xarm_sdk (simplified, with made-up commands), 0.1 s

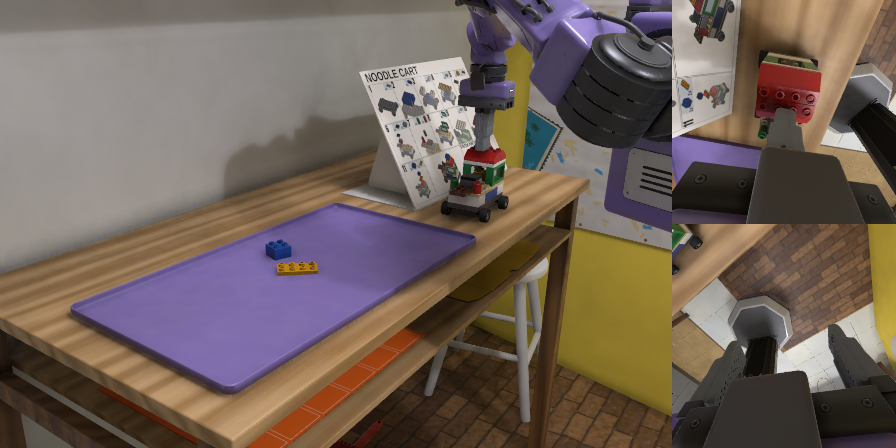R 399 -257 304, 0 0 -100, 0 -100 0, 94. L 562 -20 138, 0 0 -100, -90 -43 0, 0. Camera -408 861 424, 82 -47 -34, -49 -87 0
right.set_servo_cartesian([399.3, -257.0, 303.8, -179.9, -0.2, 0.1])
right.set_gripper_position(850)
left.set_servo_cartesian([562.1, -20.4, 137.7, -179.9, -0.1, -64.7])
left.set_gripper_position(0)

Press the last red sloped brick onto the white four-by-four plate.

right.set_servo_cartesian([401.3, -256.8, 302.7, -179.9, -0.1, 0.1])
left.set_servo_cartesian([562.8, -19.7, 121.6, -180.4, 0.7, -64.7])
